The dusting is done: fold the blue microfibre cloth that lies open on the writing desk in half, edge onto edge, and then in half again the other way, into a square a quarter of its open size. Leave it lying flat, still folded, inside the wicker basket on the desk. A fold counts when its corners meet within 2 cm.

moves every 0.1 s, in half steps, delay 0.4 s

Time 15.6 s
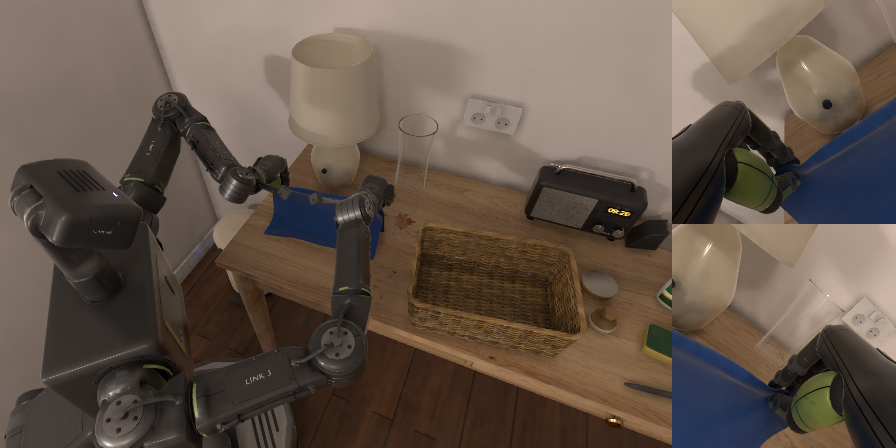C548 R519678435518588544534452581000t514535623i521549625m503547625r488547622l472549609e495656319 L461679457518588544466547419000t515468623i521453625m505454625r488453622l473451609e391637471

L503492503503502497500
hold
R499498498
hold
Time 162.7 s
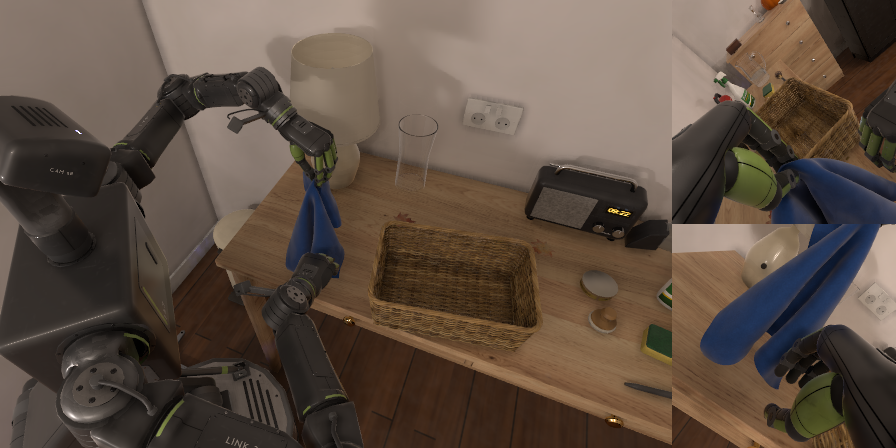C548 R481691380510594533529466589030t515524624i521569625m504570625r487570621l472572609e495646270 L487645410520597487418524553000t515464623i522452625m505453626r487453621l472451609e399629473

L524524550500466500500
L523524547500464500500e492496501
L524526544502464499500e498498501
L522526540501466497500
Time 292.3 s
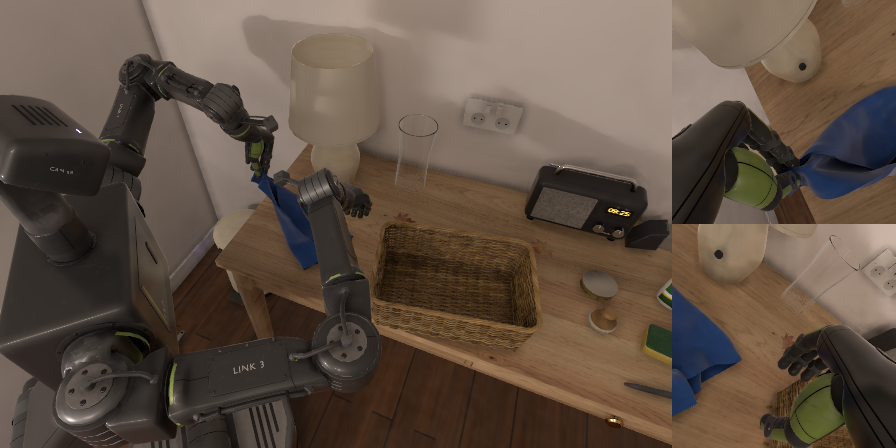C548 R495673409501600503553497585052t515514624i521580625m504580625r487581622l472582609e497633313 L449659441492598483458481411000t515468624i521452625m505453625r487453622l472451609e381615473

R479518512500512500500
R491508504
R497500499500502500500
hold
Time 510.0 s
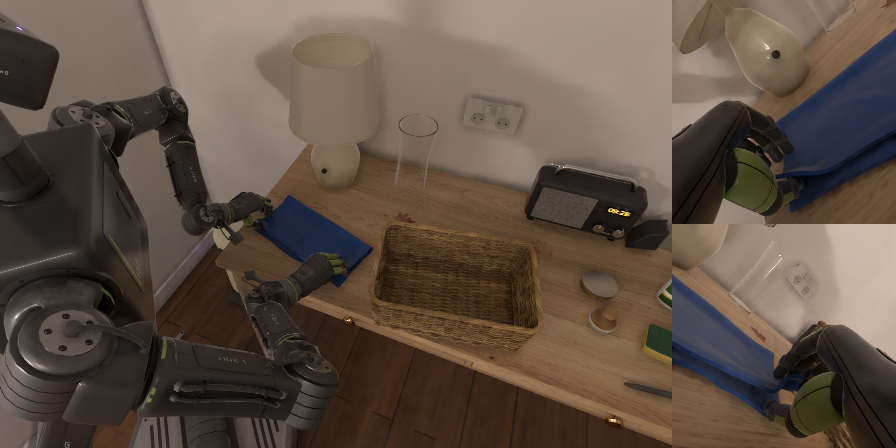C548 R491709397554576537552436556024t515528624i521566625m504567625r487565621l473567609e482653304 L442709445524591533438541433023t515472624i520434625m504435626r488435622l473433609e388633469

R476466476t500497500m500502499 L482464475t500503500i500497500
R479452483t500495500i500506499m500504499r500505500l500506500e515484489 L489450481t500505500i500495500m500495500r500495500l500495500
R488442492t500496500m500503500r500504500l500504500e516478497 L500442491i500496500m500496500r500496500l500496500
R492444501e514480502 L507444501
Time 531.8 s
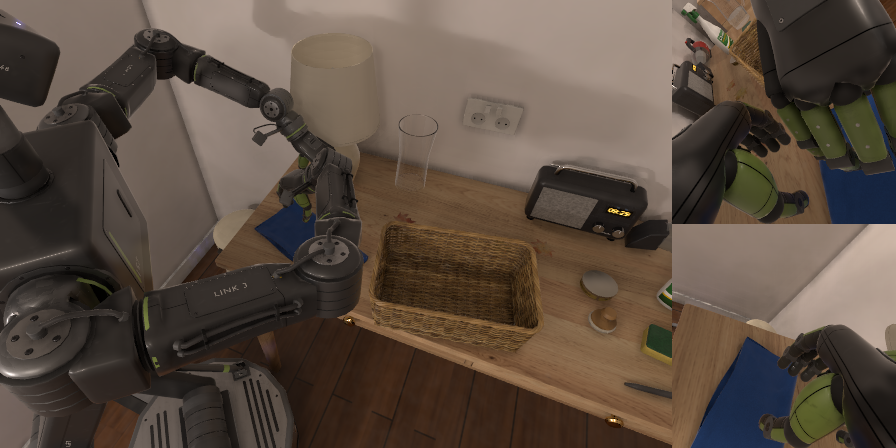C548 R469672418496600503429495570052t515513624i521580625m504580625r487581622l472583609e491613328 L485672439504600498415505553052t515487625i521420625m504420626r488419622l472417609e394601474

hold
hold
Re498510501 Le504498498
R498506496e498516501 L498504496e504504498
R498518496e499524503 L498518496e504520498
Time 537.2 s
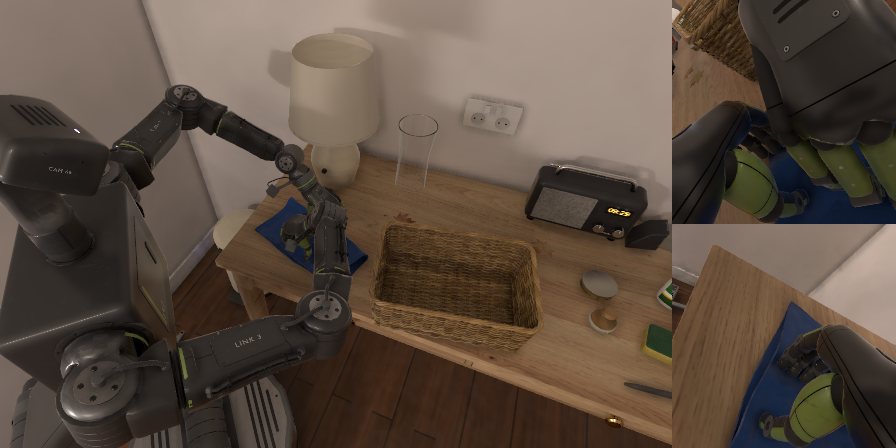C548 R468711419498600502427497568046t515515624i521577625m504577625r487576622l473578609e488652330 L486711437503600499418503557047t515485624i521424625m504423626r488423622l472422609e399634473

Rt500505500i500496500m500495500r500494500l500495500 Lt500495500i500506500m500505500r500506500l500505500
Rt499500500i500496500m500495500r500494500l500495500 Lt500494500i500506500m500505500r500506500l500505500
Rt500499500i500496500m500495500r500494500l500495500 Lt500494500i500506500m500505500r500506500l500505500
Rt500499500i500496500m500495500r500494500l500495500 Lt500493500i500506500m500505500r500506500l500505500
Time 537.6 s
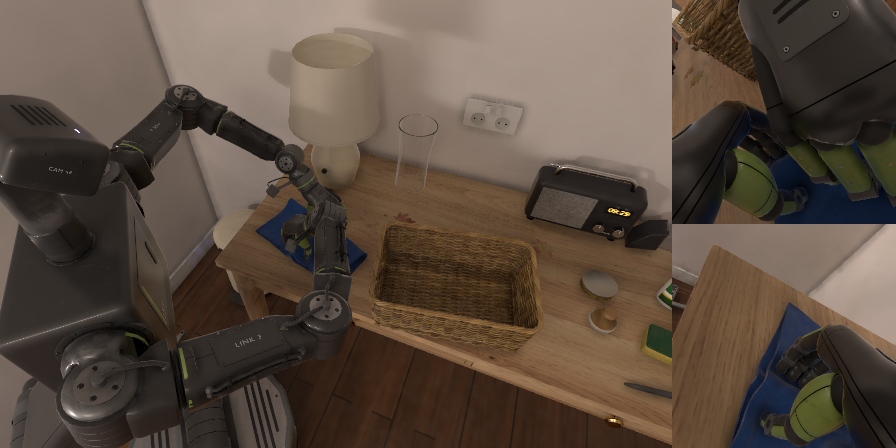C548 R468711419498600502427497568040t515517624i521572625m504572625r487570622l473572609e488652330 L486711437503600499418503557039t515483625i521429626m504429625r488430622l472428609e399634473

R498506496i500496500m500495500r500494500l500495500 Lt500493500i500507500m500505500r500506500l500505500
Ri500496500m500494500r500494500l500495500 Lt500492500i500507500m500505500r500506500l500505500
Ri500496500m500494500r500494500l500495500 L497506499t500492499i500508499m500505500r500506500l500505500
Ri500496500m500494500r500494499l500495500 Lt500492499i500508499m500505500r500506500l500505500
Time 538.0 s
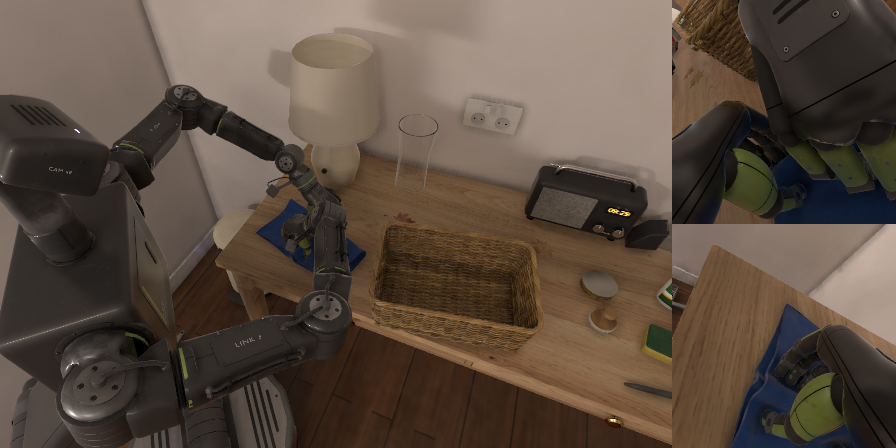C548 R468711419498600502427497568035t515517624i521568625m504567625r487562622l473566609e488652330 L486711437503600499418503557029t515479625i521435626m504435625r488437622l472434609e399634473

Ri500496500m500494499r500494499l500495500 Lt499492499i500508499m500505500r500506499l500505500
Ri500496500m500494499r500494500l500495500 Lm500505500r500506499l501505500
Ri500496500m500494499r501495500l500495500 Lt499498500i500508499m500506500r500506500l501505500
Ri500496500m500495500r501496500l500495500 Li500508498m500506499l500505500
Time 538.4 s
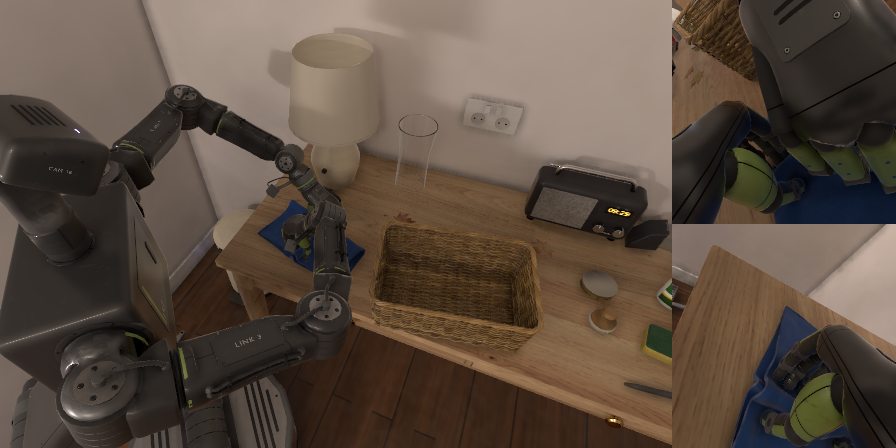C548 R468711419498600502427497568029t515517624i521562625m504560626r487554622l473559609e488652330 L486711437503600499418503557015t516472625i521443626m504441626r487445622l472441609e399634473

Ri500496500m500495500l500494500 Lt499498499m500507499l500505500
Ri500496500m500495500 Li499502499m500507499
Ri500496500m500494499 Lt499493499i499503499m500501499
Ri500496500m501494499 Lt500482496i498508497m501503498
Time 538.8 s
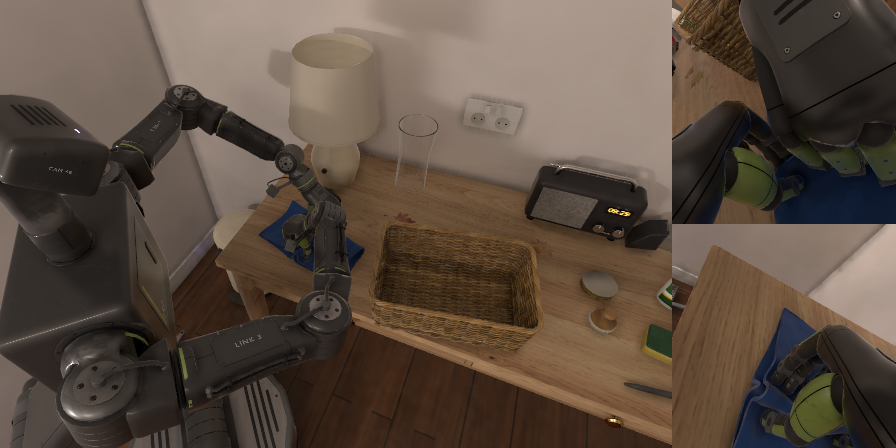C548 R468711419498600502427497568024t515517624i521557625m504555625r487549622l472554609e488652330 L486711437503600499418503557011t516472625i522447626m504446626r487451622l473447609e399634473

Ri500496500 Lt501472491i498514494m501505496
Ri500496500 Lt502467487i498518492m501508496
Rt500504500m500499499 Lt502469487i498518492
Rt501519498i500495498m500496498 Li499518492m500508496
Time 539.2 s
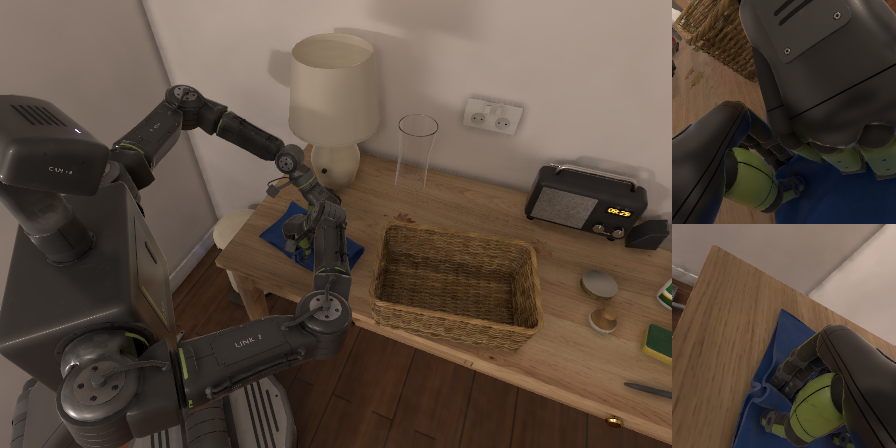C548 R468711419498600502427497568019t515517624i521552625m503550626r488547622l472549609e488652330 L486711437503600499418503557009t516472625i522448626m504449626r487453622l472451609e399634473

Rt502529494i499491496m500493497
Rt503536489i499488494m501491495 Lt501470488i497518492m500508496
Rt503533489i499487494 Lm501508496
Ri499487494 Li498519491m501509496
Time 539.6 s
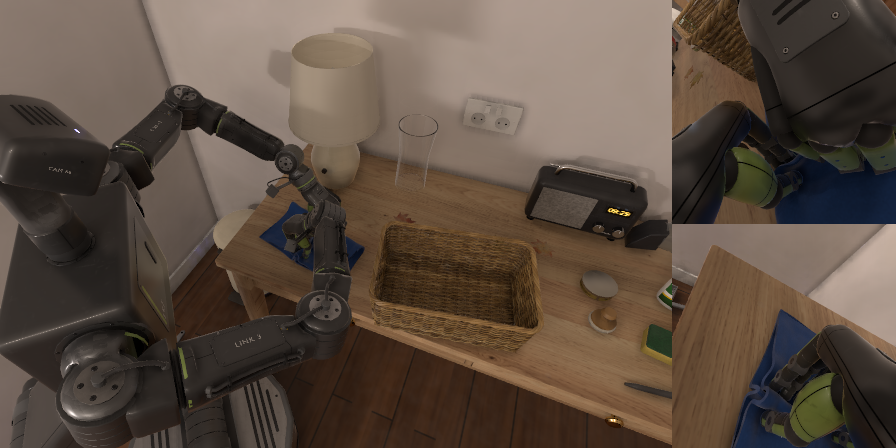C548 R468711419498600502427497568015t515518624i521547625m504548625r488547622l473548609e488652330 L486711437503600499418503557003t517467624i522449626m505449625r487453622l472451609e399634473

Rm500492496 Lt502469487
Rt503531489i499486493 Li498519491
Rt503532489 Lm502508496
hold
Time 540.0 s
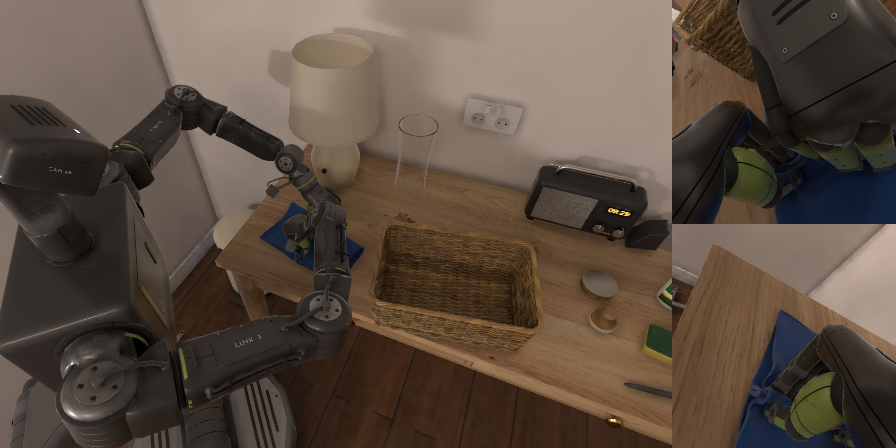C548 R468711419498600502427497568005t515526624i520546624m505547625r488547622l473548609e488652330 L485711437503600498418503557002t516466625i521449626m503450625r487453622l472451609e399634473

R497492499t503532489 L500494500500502500500
R496476500500498500500 L503476497501502502500
R494456501499496498500 L506454493501502502500
R493438499499496498500 L505434491
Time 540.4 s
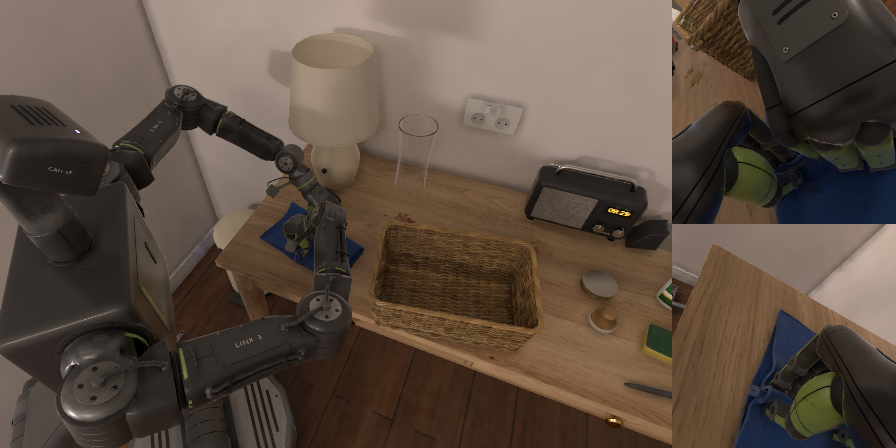C548 R468711419498600502427497568005t515527624i522547625m503547625r488547622l473548609e488652330 L486711437503600498418503557001t517466625i522449626m503451625r487453622l472451609e399634473

R497428497499496498500 L503428492500504500500e496470500
R499428494497496499500 L501428493
R502430495497496499500e502456505 L501430493
R502430495497496499500e501458506 L502430495500502500500
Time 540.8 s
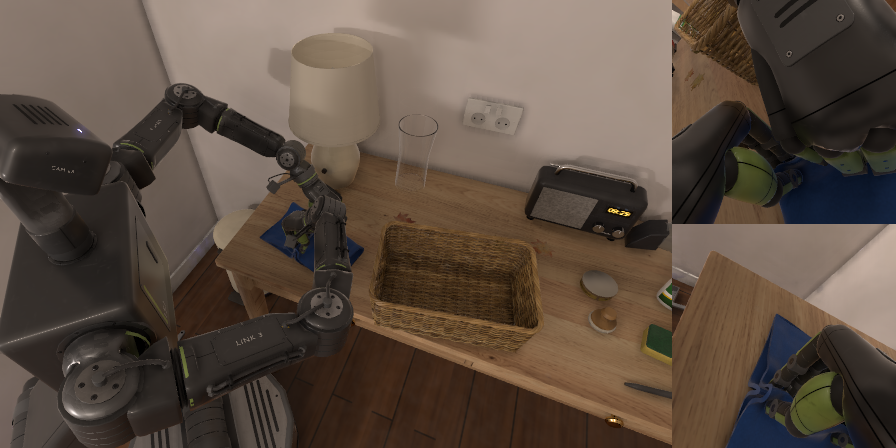C548 R467703419499600502426498567004t515529624i522548625m503547626r488547622l473548609e489648330 L487703436502600499419502558001t517466625i522449626m504451625r487453622l472451609e398632473

R503430492499494498500e501460506 L504428494
R505430491498494496500e500460504 L503428492
R506436489497494497500e498462505 L502436490499500498500e501488497
R506442489497496497500 L504440489e499486498
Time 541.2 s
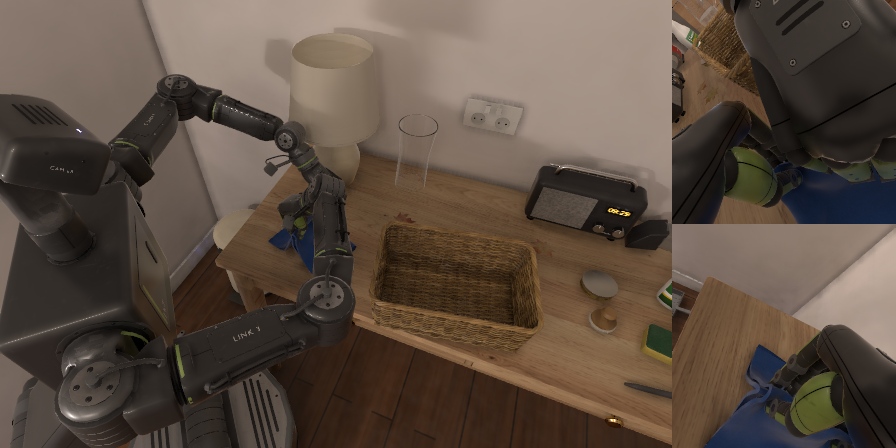C548 R468690419500600500424500565004t516529624i522548625m503547626r488547622l473548609e490639331 L487690435502600499420502559001t517466625i522449626m504451625r487453622l472451609e397626473

R504456489497496499500 L503454492e503484497
R503468492 L504468494
R502482495499498498500 L500484496
hold
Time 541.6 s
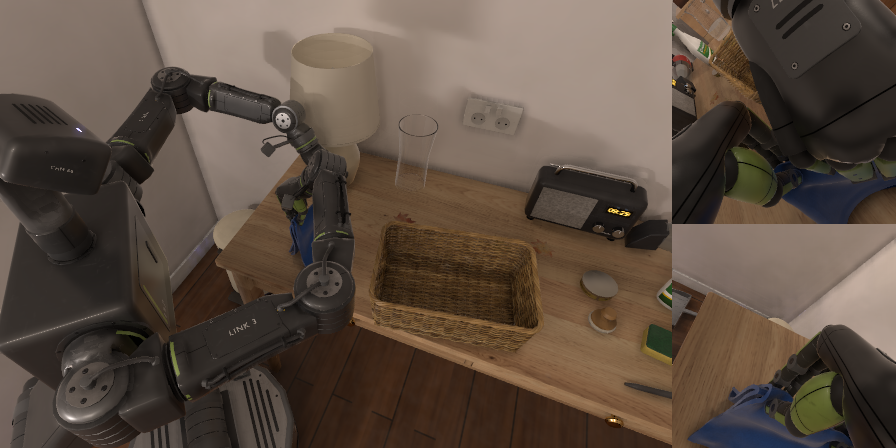C548 R469676417502600499421502562004t516529624i522548625m503547626r488547622l473548609e490630331 L488676434503600498420503560001t517466625i522449626m504451625r487453622l472451609e396622473

hold
hold
hold
hold
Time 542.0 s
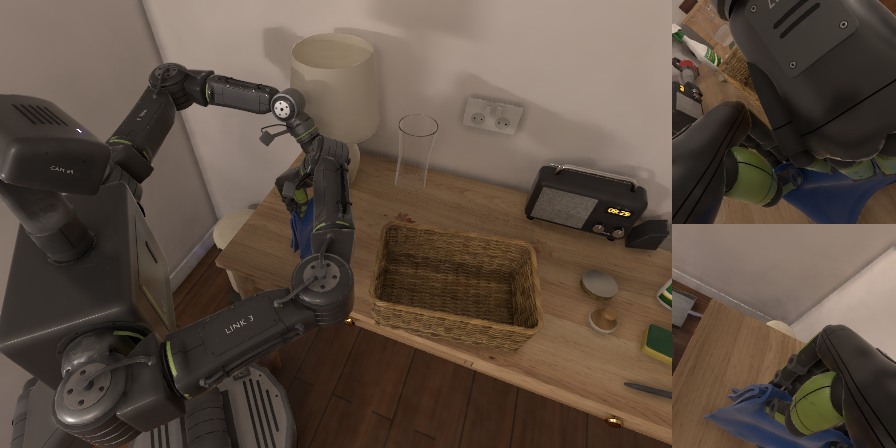C548 R470670416503600498420504560004t516529624i522548625m503547626r488547622l473548609e490628331 L489670433503600498420503560001t517466625i522449626m504451625r487453622l472451609e397620472

hold
hold
hold
hold
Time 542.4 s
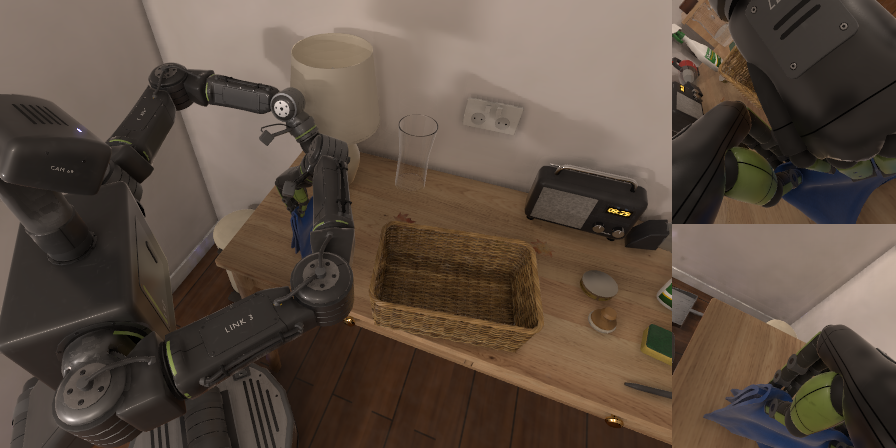C548 R470671416503600498420504560004t516529624i522548625m503547626r488547622l473548609e490628331 L488670434503600498420503560001t517466625i522449626m504451625r487453622l472451609e397620472

hold
hold
hold
hold
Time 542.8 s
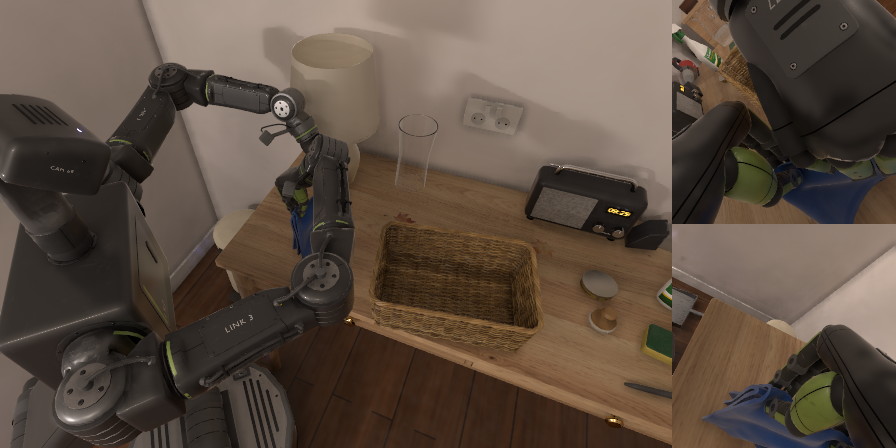C548 R470671416503600498420504560004t516529624i522548625m503547626r488547622l473548609e490628331 L488670434503600498420503560001t517466625i522449626m504451625r487453622l472451609e397620472

hold
hold
hold
hold
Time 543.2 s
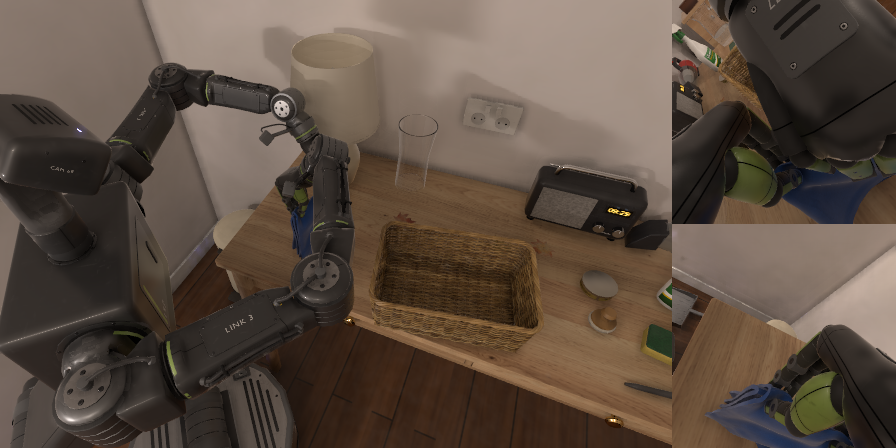C548 R470671416503600498420504560004t516529624i522548625m503547626r488547622l473548609e490628331 L488670434503600498420503560001t517466625i522449626m504451625r487453622l472451609e397620472

hold
hold
hold
R499488494 L500486496499500498500
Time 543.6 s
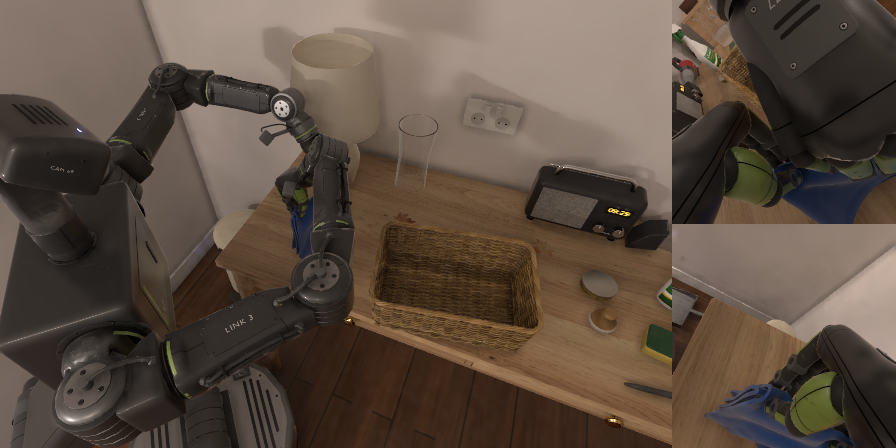C548 R470671416503600498420504560004t516529624i522548625m503547626r488547622l473548609e490628331 L488670434503600498420503560001t517466625i522449626m504451625r487453622l472451609e397620472

R502476490498498496500 L503474492498498496500
R509460485497496493500 L506458489498496495500
R513446481496494491500 L509446485495496493500
R519438474494494487500 L513438479495496493500
R524438470494494485500e491442491 L517436475495494493500
R529440466494492485500e490436487 L525436472494492492500
R533444461494492485500e492446486 L528442468493492490500
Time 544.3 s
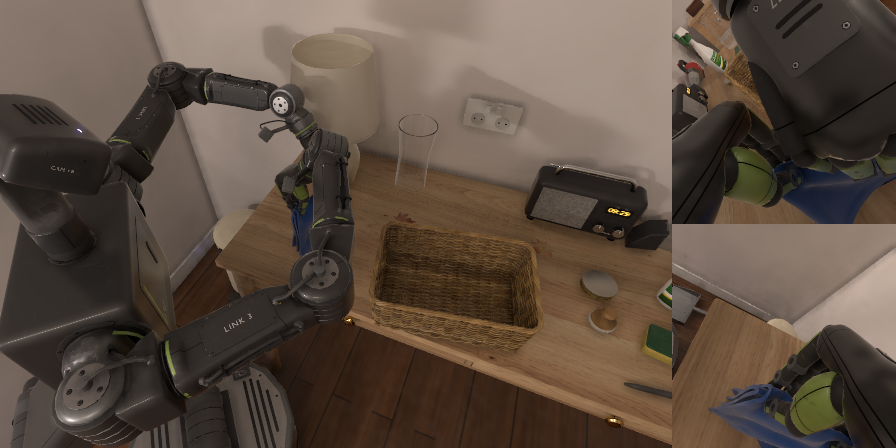C548 R472665414506600496419507558004t516529624i522548625m503547626r488547622l473548609e489623331 L490664432506600496419507558001t517466625i522449626m504451625r487453622l472451609e396618472

R538452457494492487500e496462482 L530448465496492491500
R540456456494492487500 L533454461496492491500
R543460453494490487500 L537460460496492491500e529470481
R544466452495490489500 L539464459495492493500e532470479
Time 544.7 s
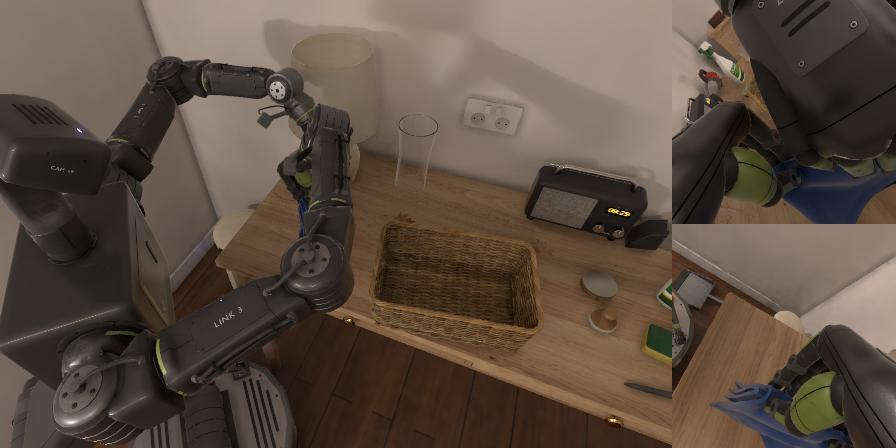C548 R479650407518598492417520553004t516529625i522548625m503547626r488547622l473548609e488611328 L495650426513599492417515553001t517465624i522449626m504450626r487453622l472451609e399614470

R549472452495492489500 L542470457495490493500
R553480452495492489500 L547478457497490493500
R558488453496492491500 L552486460498492495500
R559494456497494493500 L555492461498494496500
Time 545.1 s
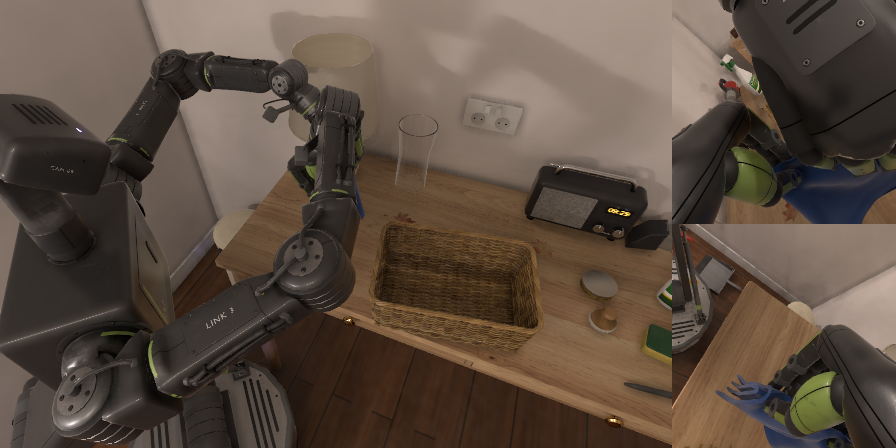C548 R487643398526596490416528547004t516529625i522548625m503547626r488547622l473548609e488606322 L503642419518598490415521548001t517465624i522449626m504450626r487453622l472451609e406607466

R564498461497496493500 L558498463501496497500
R563500465497496493500 L561500469501496497500
R563500465496496495500e499500498 L561498471499496498500e556494458
R564500467496496495500e495498504 L562498473499494498500
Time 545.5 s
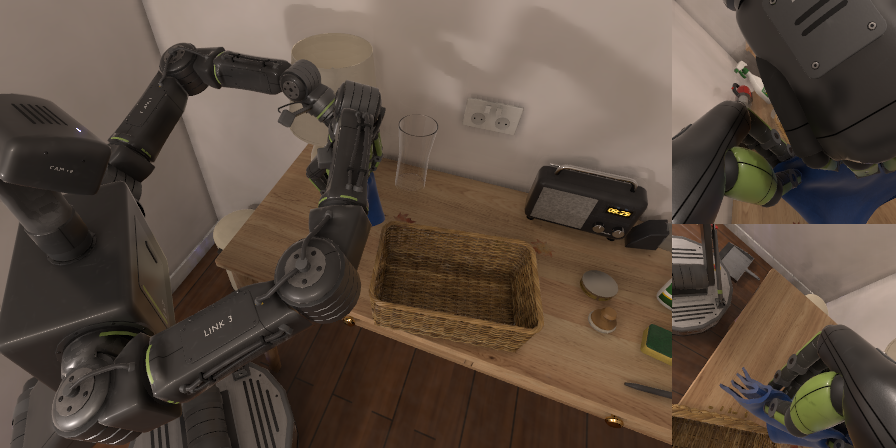C548 R500639389533594490416534541004t517529625i522548625m503547626r488547622l473548609e490605317 L514638410523597488413525542001t516465624i522449626m504450626r487453622l472451609e416604461

R567500468497496493500 L564498472
R566504471498496495500 L563502474502496499500
R557518475502498504500 L556516478505498507500
R544536481506500513500 L547536482506500513500
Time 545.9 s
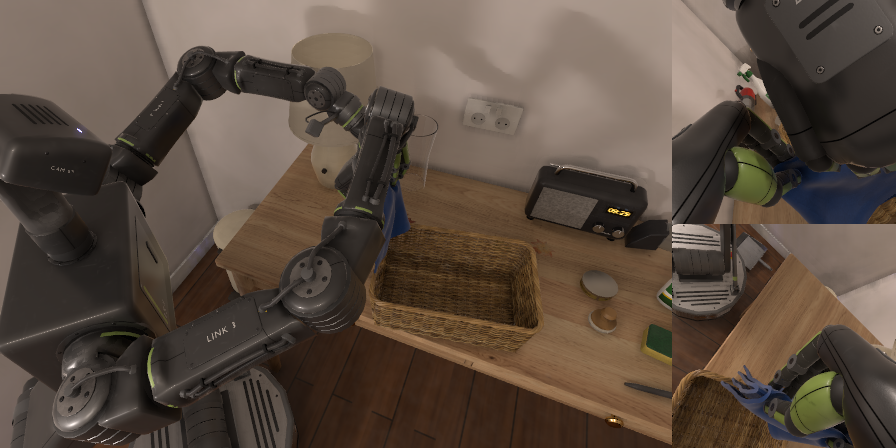C548 R516640381537592489416538538004t517529625i522548625m503547626r488547622l473548609e490606317 L529638403524597489412526539001t516465624i522449626m504450626r487453622l472451609e428603452

R531552486507504516500 L533554485506502515500
R517562490508504518500 L518564492509504516500
R504564494509504520500 L505566496511504519500e534528463
R497562497509504520500 L497564499512502523500e532522458
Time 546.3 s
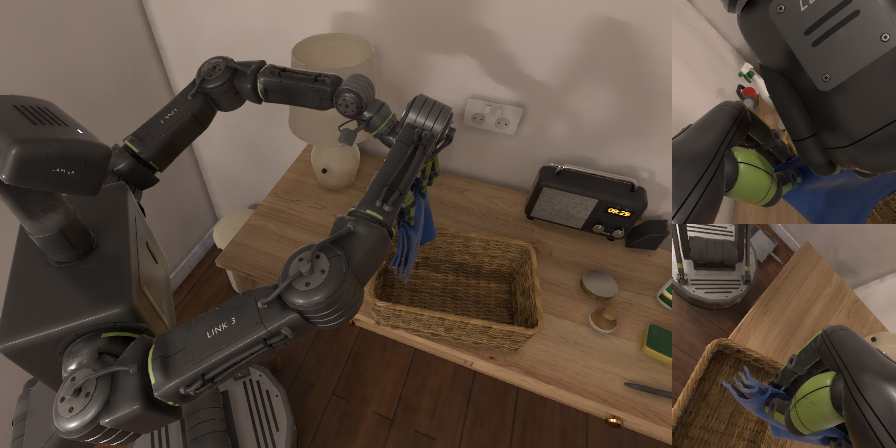C548 R528643376536593490414537536004t517529625i522548625m503547626r488547622l473548609e491610320 L540641398520598491410522539001t516465624i522449626m504450626r487453622l472451609e440607441

R490556498510502517500 L493558499512502523500e528522459
R487548499509502516500 L489552500509502520500e523522468
R485538500506502513500 L487540501507500516500e516516476
R485530500505500511500 L486532502507500512500e512516484
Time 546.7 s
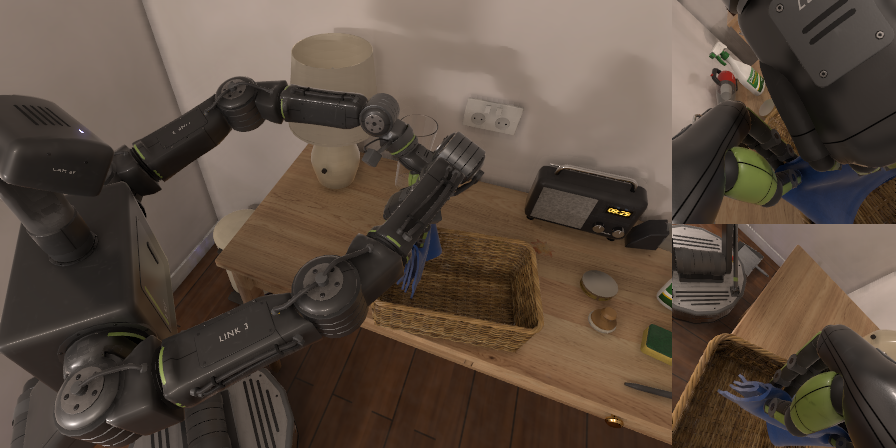C548 R531657375521598495411521541004t517529625i522548625m503547626r488547622l473548609e493619320 L543656397506600497409507542001t516465624i522449626m504450626r487453622l472451609e448612433

R486520502505500507500 L486522504506500508500
R487512501502500505500 L490514502502500505500
R491504500 L494506501502500504500
hold
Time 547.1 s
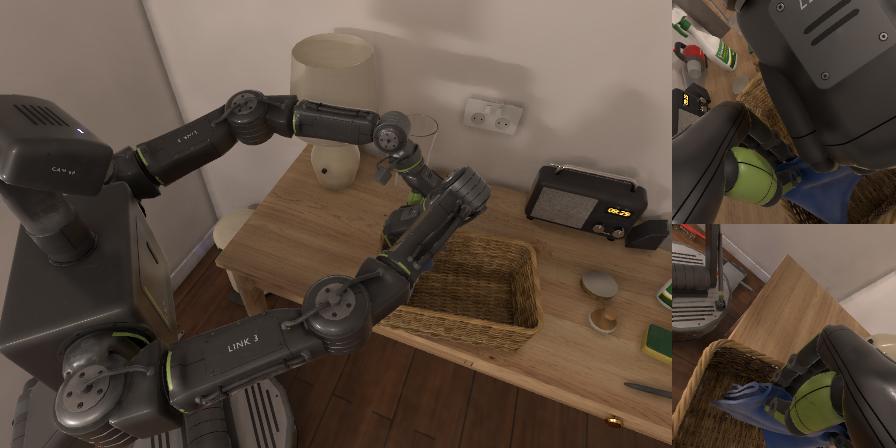C548 R529667376510599500410509542004t517530624i522549625m503548626r488547622l473548609e495626318 L541666398492600504410491542000t517465624i522449626m504451625r487453622l472451609e451616428

Lm501508496
hold
hold
hold
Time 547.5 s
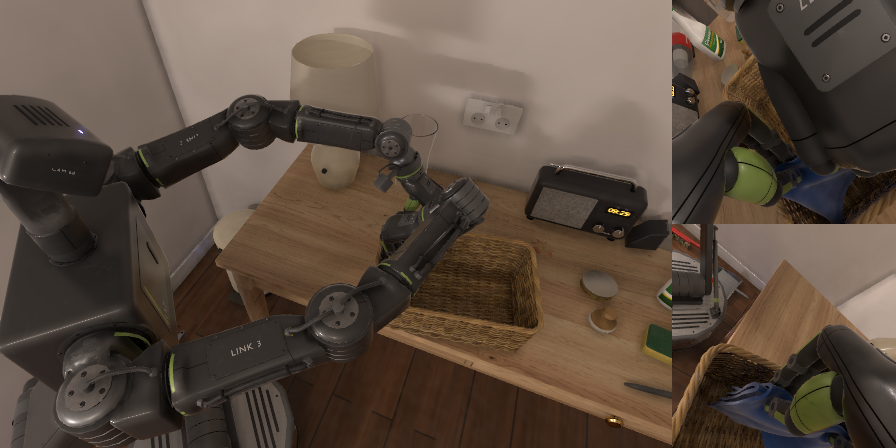C548 R527670376507600502410505542003t517530624i522549625m503548626r488547622l473548609e495628317 L540669398488599506410486542000t517465624i522449626m504451625r487453622l472451609e451617428

hold
hold
hold
hold
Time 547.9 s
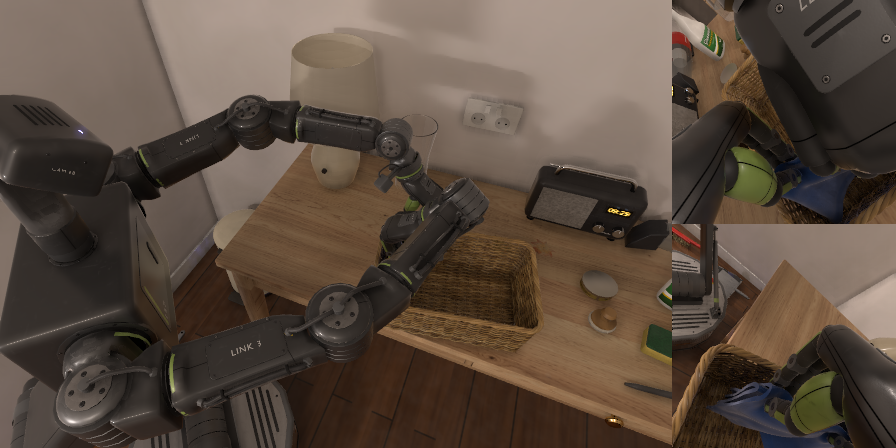C548 R527670376507600502410505542003t517530624i522549625m503548626r488547622l473548609e495628317 L540669398488599506410487542000t517465624i522449626m504451625r487453622l472451609e451617427

hold
hold
hold
hold
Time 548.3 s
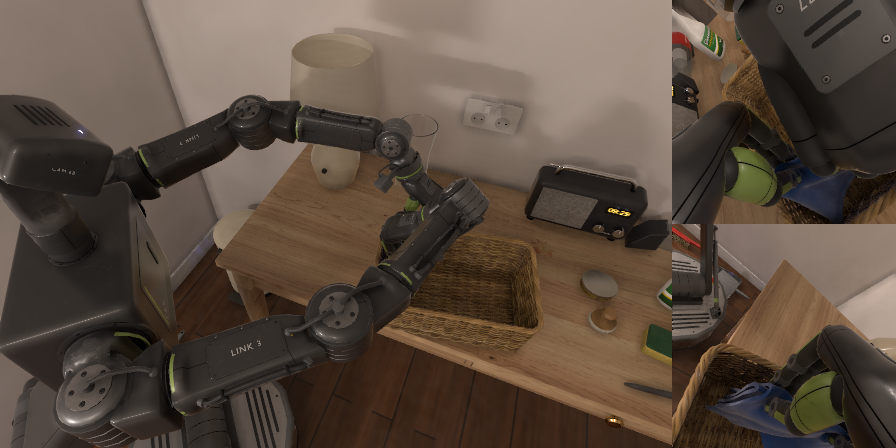C548 R527670376507600502410505542003t517530624i522549625m503548626r488547622l473548609e495628317 L540669398488599506410487542000t517465624i522449626m504451625r487453622l472451609e451617427

hold
hold
R497502499 L496504502
R496508502 L495512504
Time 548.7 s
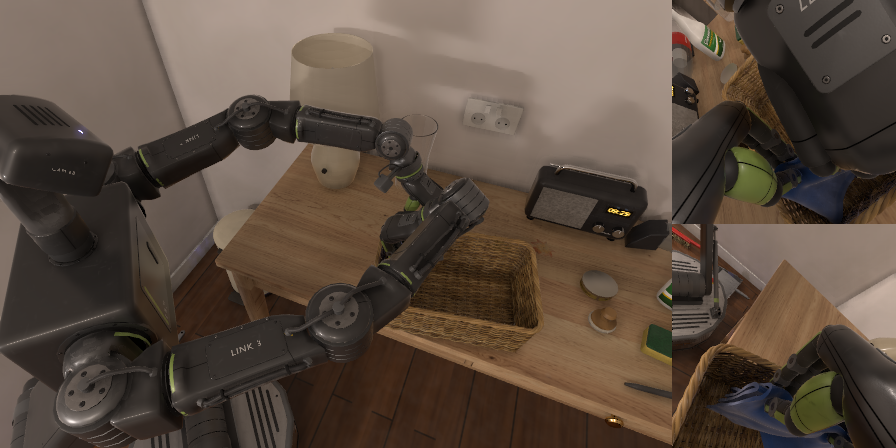C548 R527670376507600502410505542003t517530624i522549625m503548626r488547622l473548609e495628317 L540669398488599506410487542000t517465624i522449626m504451625r487453622l472451609e451617428

R497514503 L497520508
R498516505 L498526510499500498500
R498516505 L497526508
R497512503 L498520505
R496508502 L497514503501500497500
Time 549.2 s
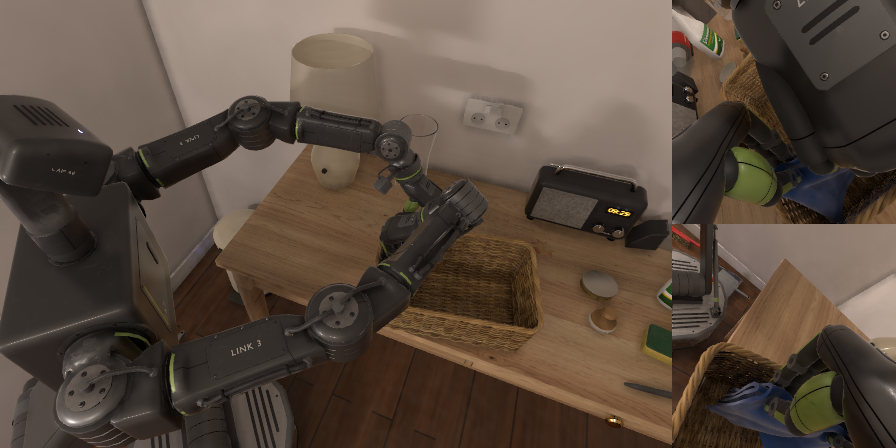C548 R527671377507600502410505542003t517530624i522549625m503548626r488547622l473548609e495629318 L540672399488599506410487542000t517465624i522449626m504451625r487453622l472451609e451618428

R498504501 L499508503
R505504498501502497500 L506504499499500498500
R514504492500502496500 L515500495498500496500
R527508486499502494500 L525498491498498495500
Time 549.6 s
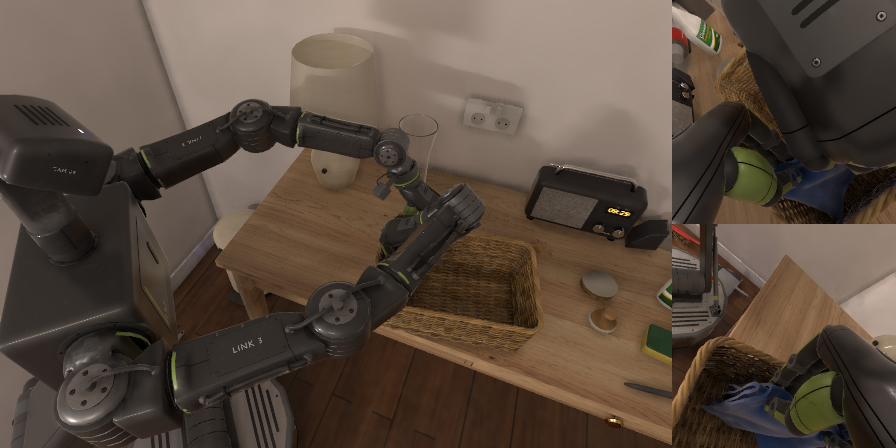C548 R527675378507600502410505542004t517530624i522549625m503548626r488548622l473548609e495630320 L540677400489599505410488542000t517465624i522449626m504451625r487453622l472451609e451621430

R531510486500502491500 L532496488498496495500
R531510486497502488500 L535496489496496491500
R530508484496500486500 L532496488495498489500
R522504486496500486500 L526496491493498490500
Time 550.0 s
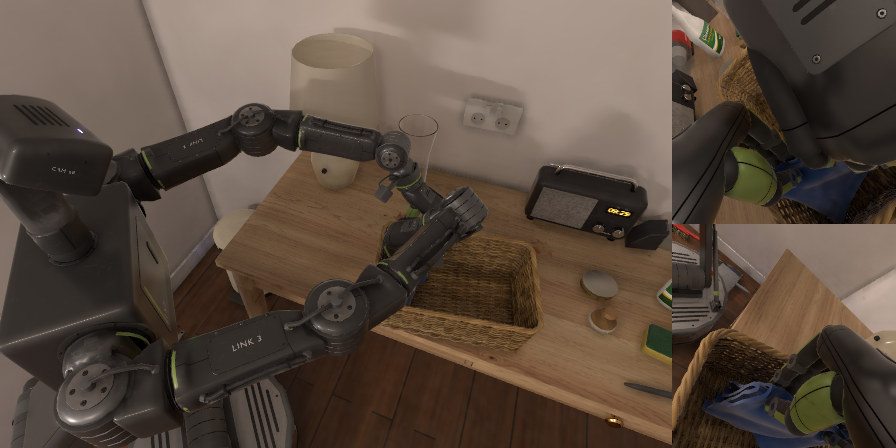C548 R532677377510599502410508544004t517530624i522549625m503548626r488548622l473548609e494631323 L545678399492600503409491541000t517465624i522449626m504451626r487453622l472451609e453623427

R515504489497500488500 L520494491494498492500
R507502490 L509498496
R498500495498500496500 L501498497
hold
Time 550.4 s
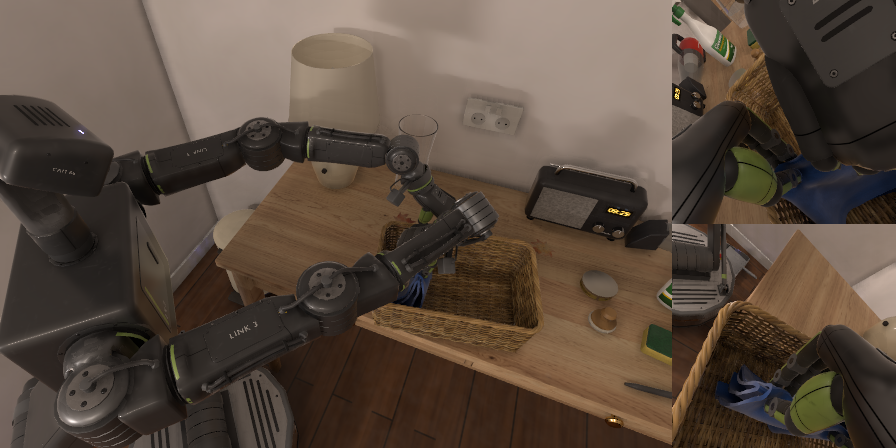C548 R539679375518598500411516544004t517530624i522549625m503548626r488547622l473548609e491630329 L551677397498600499408498540000t517465624i522449626m504451626r487453622l472451609e456627420

hold
hold
hold
R490478498498498496500 L490478502500498496500
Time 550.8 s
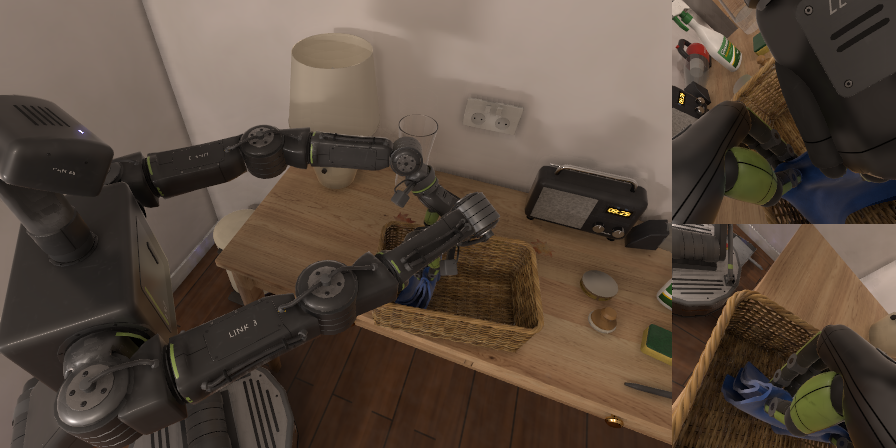C548 R540679374521598499412519543004t517530624i522549625m503548626r488547622l473548609e491630329 L553678396499600498408500540000t517465624i522449626m504451626r487453622l472451609e457628418

R487456499497496493500 L484458503498498490500
R481436497493492490500 L477436503496496486500
R475426498493490488500e503452477 L474426501495496485500
R475420498492492486500 L472420501495496483500e465450550
R477420497494494485500 L474420501493496484500e466452541
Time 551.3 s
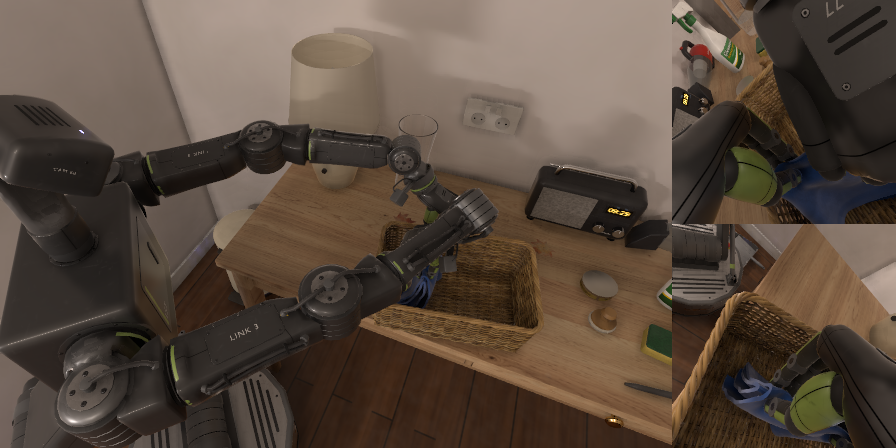C548 R540675374523597498412522542004t517530625i522549625m503548626r488547622l473548609e493628324 L552674396503600498408503539000t517465624i522449626m504451626r487453622l472451609e454625423

R479422498494496485500 L477418502493498484500e469458533
R480424500493498484500 L477420502494498485500
R470430502493498484500 L469426503494498485500
R460436503494498485500 L459434505494498487500
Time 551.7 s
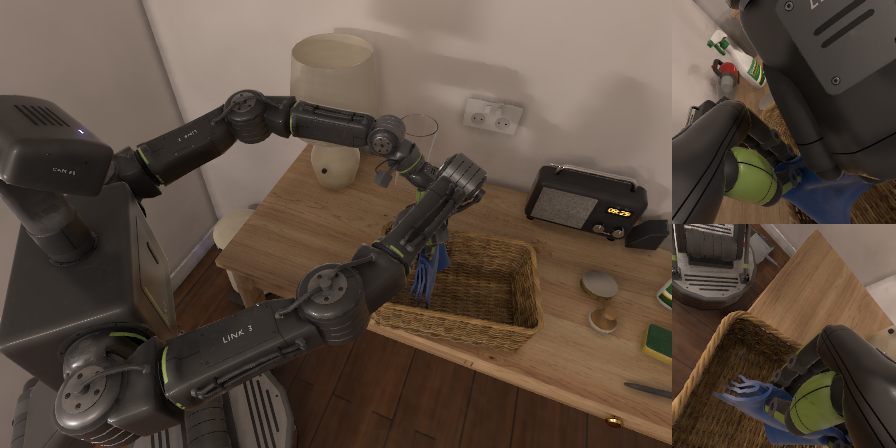C548 R536659374533594494412533535003t517529625i522548625m503547626r488547622l473548609e493617319 L548658396515599494408516536000t517464624i522449626m504451626r487453622l472451609e447614435

R444452507498498495500 L442452508498498496500
R431470513500498504500 L429472512502498504500e452466534
R425484513501498508500 L423484514503498507500e448470536
R423488514501500508500 L421490515503500507500e447476534
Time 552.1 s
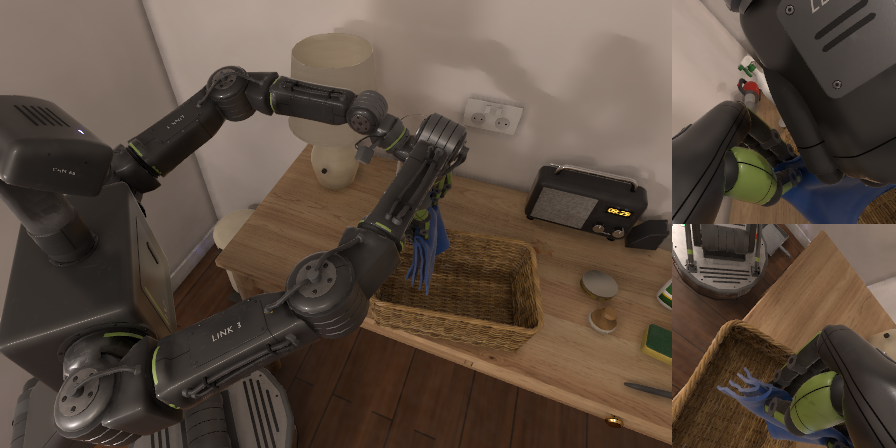C548 R530644375544589490416545531003t517529625i522548625m503547626r488547622l473548609e491608316 L542642397526596490410528533000t517464624i522448626m504450626r487453622l472451609e438606443

R421492515501500508500 L420494516502500510500
R421496515502498510500e499496494 L420500516502498510500
R422502517504498509500e501498493 L421504515502498510500
R426510515504498509500e504506494 L423512514504500509500
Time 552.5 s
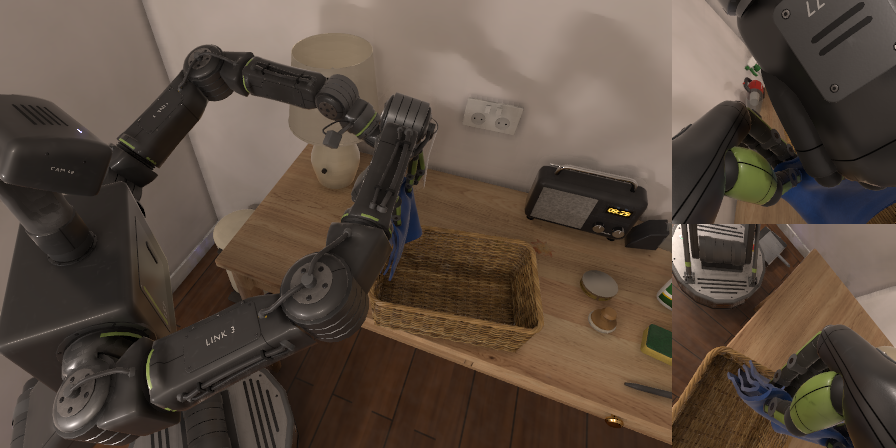C548 R515640378541591491414542530003t517529625i522548625m503547626r488547622l473548609e491605313 L527638400523597492409524532000t517464624i522448626m504450626r487453622l472451609e426599450

R437524510504498514500e508520494 L433526512505498511500
R452534506505498517500e511528491 L449538507504498514500
R472544501505498517500 L470548502504498514500
R489548496505498515500 L488552497503498512500
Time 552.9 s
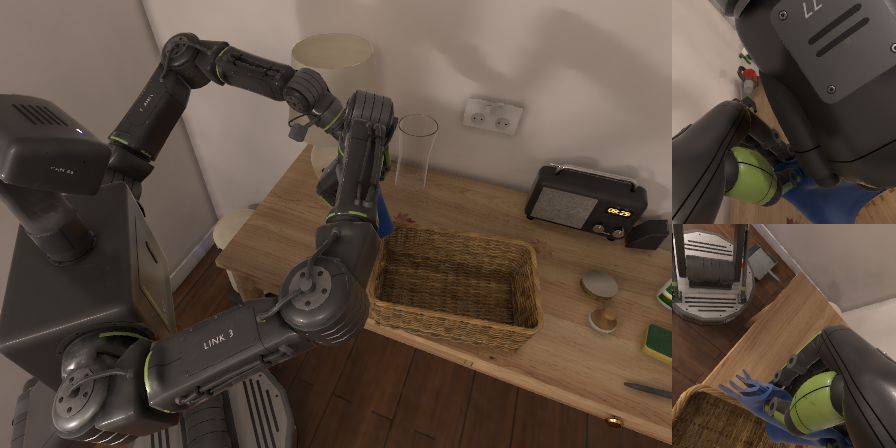C548 R497641382534594494411535530003t517529625i522548625m503547626r488547622l473548609e492605311 L508640405517598495407517532000t517464624i522449626m504451626r487453622l472451609e414596457

R498544496505498511500 L496546495503498507500
R498536496503498507500 L497538497502500505500
R497526497502498505500 L497526497502500504500
R498518496 L499518498502500504500
